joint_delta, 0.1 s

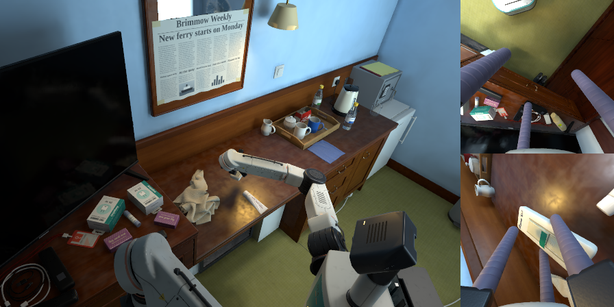R joints 139 100 48 97 -17 142 74, 388 -806 140, -25 -66 -71, -68 64 -35, 65. L joints 152 21 51 71 10 -129 82, 574 146 481, 0 0 -100, 0 100 0, 116. Torso joints 648. Camera 453 425 1205, 0 -78 -62, -99 -7 9

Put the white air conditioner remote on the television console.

R482489538571475557444476 L500500500501499501500500
